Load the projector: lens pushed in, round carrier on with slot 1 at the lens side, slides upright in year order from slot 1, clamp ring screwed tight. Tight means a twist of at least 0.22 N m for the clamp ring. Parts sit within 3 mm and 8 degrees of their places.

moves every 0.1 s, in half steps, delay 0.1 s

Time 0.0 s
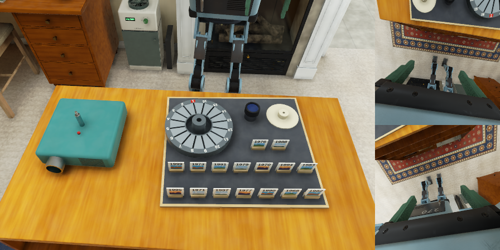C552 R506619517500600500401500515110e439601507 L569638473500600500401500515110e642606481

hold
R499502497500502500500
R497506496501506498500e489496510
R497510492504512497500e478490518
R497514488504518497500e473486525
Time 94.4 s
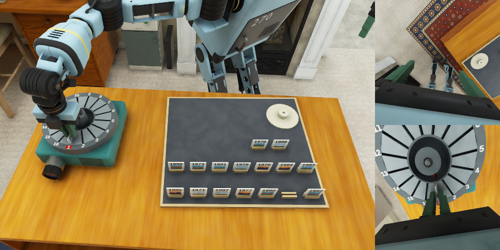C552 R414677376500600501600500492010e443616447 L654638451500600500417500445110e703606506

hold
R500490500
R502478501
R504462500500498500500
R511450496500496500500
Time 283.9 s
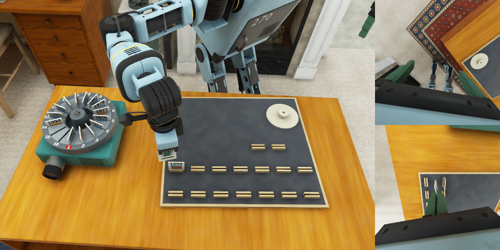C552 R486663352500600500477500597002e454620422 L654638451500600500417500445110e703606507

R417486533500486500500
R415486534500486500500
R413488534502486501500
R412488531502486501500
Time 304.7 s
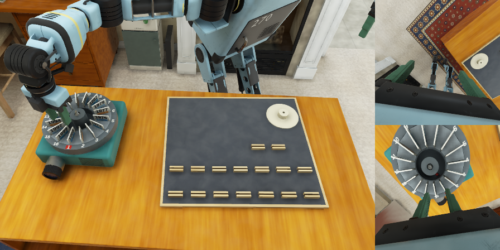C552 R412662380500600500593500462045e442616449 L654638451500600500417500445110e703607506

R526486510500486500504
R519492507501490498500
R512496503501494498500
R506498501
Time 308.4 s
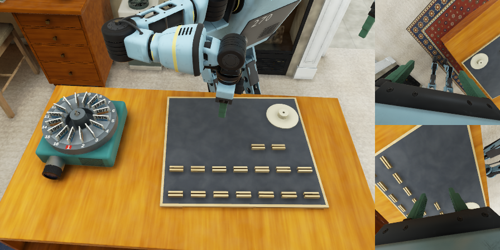C552 R533670396500600501520499598058e459623416 L654638451500600500417500445110e703607506

R584512520500466500500
R584518520500466500500
R584514520499466497500e578510444
R583514522501466498500
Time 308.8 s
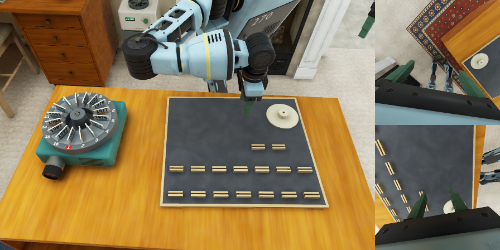C552 R551673401499600500495500600054e475626402 L654638451500600500417500445110e703606507

R581512521500466500500
R581512521500466500500
R581520526500466500503
R580526527501466498500
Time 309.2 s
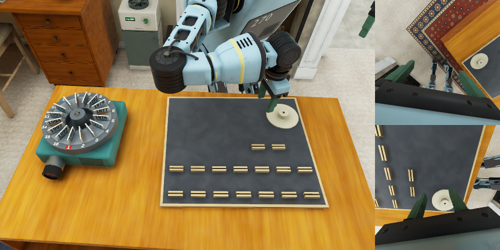C552 R569676406499600500469499595054e494628392 L654638451500600500417500445110e703607506

R575534529501468498500
R565540531500470500496
R550540526498476499500e558518495
R537538520499484497500
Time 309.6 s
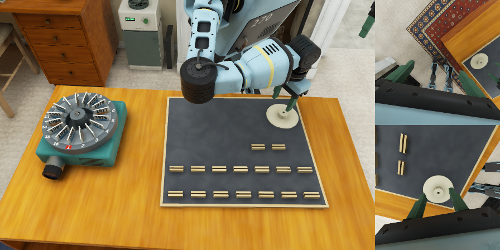C552 R585683412499600500447499585053e512633388 L654638451500600500417500445110e703607506

R519532511501492498500
R507524503
R502512501
hold
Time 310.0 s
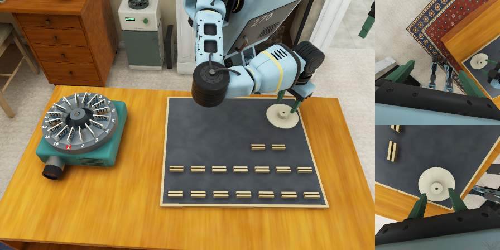C552 R590690415499600500441499581053e518636388 L654638451500600500417500445110e703607506

hold
hold
R501502498
R501506498500500500503
R498512499
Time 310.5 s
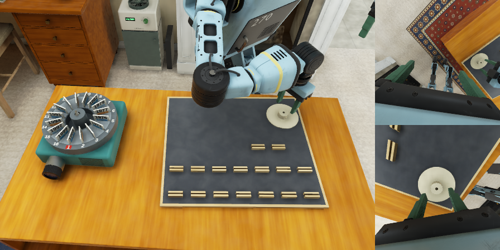C552 R590691415500600500441500581053e518637388 L654638451500600500417500445110e703606506

R498514499500500500493
R499520497
R499524497498498499492
R499526497
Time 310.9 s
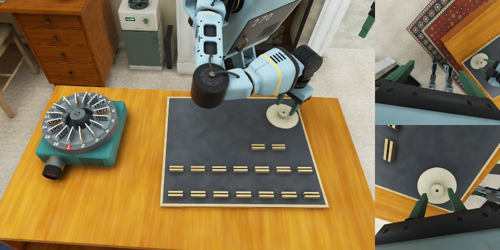C552 R590694414500600500441500581049e517638388 L654638451500600500417500445110e703606506

R499524497500500500500
R499522497
R501520498
R501514498
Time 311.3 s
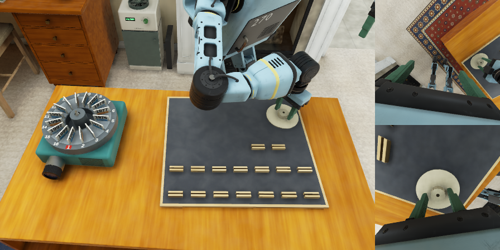C552 R589699414500600500440500580048e517641389 L654638451500600500417500445110e703607506

R500506500500500500503
hold
R499500502500500500496
R500500500
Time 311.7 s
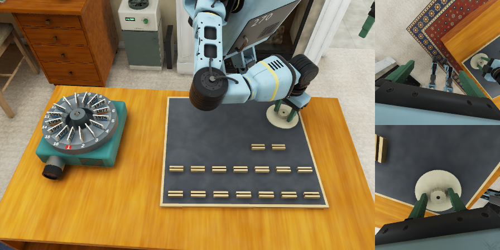C552 R589701414500600500440500580051e517642389 L654638451500600500417500445110e703606506

hold
hold
hold
R501502503500500500495
R503504504
